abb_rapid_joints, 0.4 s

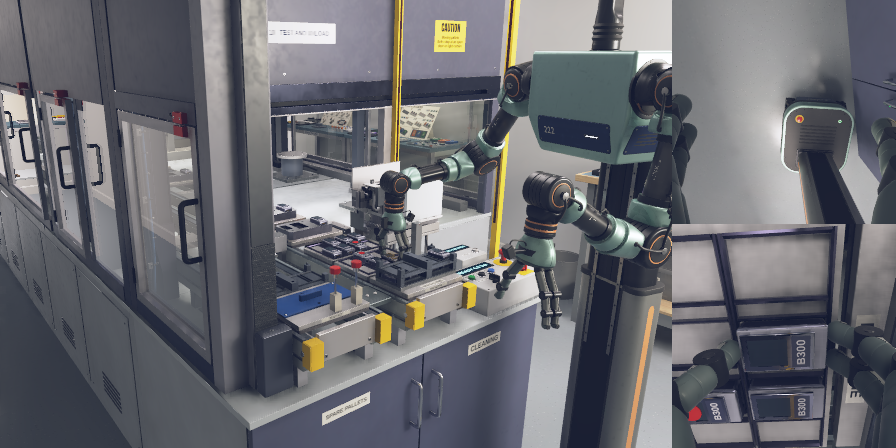R joints -12 40 97 39 -84 -101, 364 -441 183, 0 0 -100, -27 96 0, 62, tips 0 -40 145, 12 38 147, -12 39 147. L joints 2 -2 120 -3 -114 89, 427 230 310, 13 1 -99, 2 -100 0, 126, tips 0 75 145, 12 -74 147, -12 -74 147. Torso joints 931. Base. Camera 1183 1061 798, -37 -88 -29, -92 39 0
T_ROB_R: MoveAbsJ [-11.7,40.5,97.1,39.5,-83.5,-100.8], vmax, fine, tool0;
T_ROB_R: g_MoveTo 61.6;
T_ROB_R: Set_thumb [0.0,-40.2,145.2];
T_ROB_R: Set_index [11.5,38.4,146.6];
T_ROB_R: Set_middle [-11.5,38.6,146.8];
T_ROB_L: MoveAbsJ [2.1,-2.5,119.8,-3.1,-114.3,89.4], vmax, fine, tool0;
T_ROB_L: g_MoveTo 126.1;
T_ROB_L: Set_thumb [0.0,75.1,145.4];
T_ROB_L: Set_index [11.5,-74.1,146.5];
T_ROB_L: Set_middle [-11.5,-74.1,146.5];
Set_torso [930.8];
Set_base [0.0,0.0,0.0];

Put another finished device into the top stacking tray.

T_ROB_R: MoveAbsJ [-12.4,43.0,99.7,41.7,-84.5,-98.8], vmax, fine, tool0;
T_ROB_R: g_MoveTo 44.2;
T_ROB_R: Set_thumb [0.0,-22.2,142.2];
T_ROB_R: Set_index [11.5,22.9,144.6];
T_ROB_R: Set_middle [-11.5,22.9,144.5];
